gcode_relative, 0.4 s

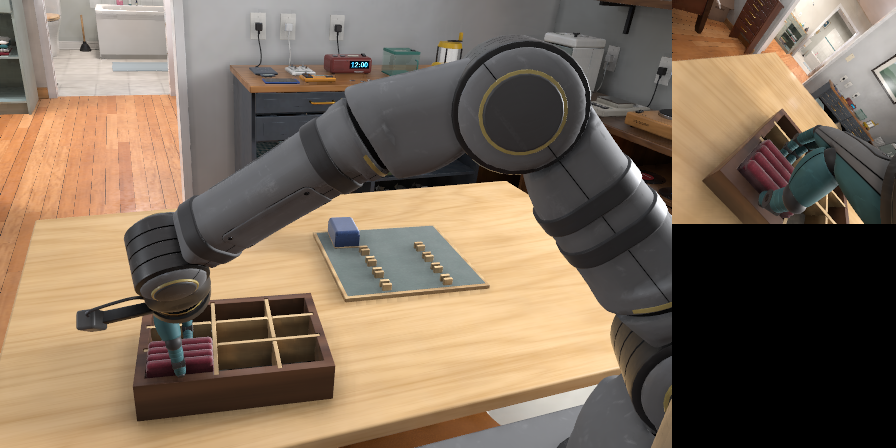R 378 383 66, -1 -6 -100, 99 -12 0, 44, tips 12 10 104, 18 67 105, 3 67 105. Base. Camera -178 414 503, 84 -33 -43, -34 -94 6

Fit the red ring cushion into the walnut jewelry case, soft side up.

G91 G1 X0.2 Y0.0 Z3.1 A0.0 B0.0 C0.0 S51.6
M100 (thumb) 0.0 -5.8 0.0
M100 (index) 0.1 6.1 0.0
M100 (middle) 0.0 4.9 0.1
